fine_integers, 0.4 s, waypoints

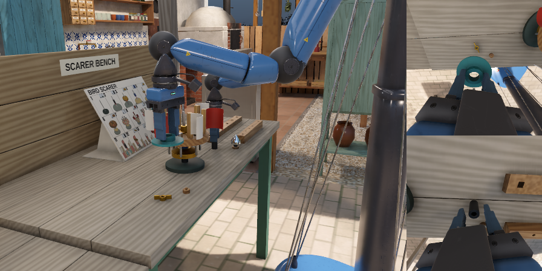R 495 -142 49, 0 0 -100, 3 -100 0, 44. L 530 370 205, 0 0 -100, -42 -91 0, 40. Base. Camera 241 1270 464, 20 -94 -27, -98 -20 -2
49453,-14155,4925,31395,424,-50,4398,52981,36966,20510,30647,-6836,10,3983,0,0,0

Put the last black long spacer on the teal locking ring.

49433,-14112,3440,31396,424,-32,4398,52974,36970,20524,30647,-6835,11,2941,-9,-12,-2
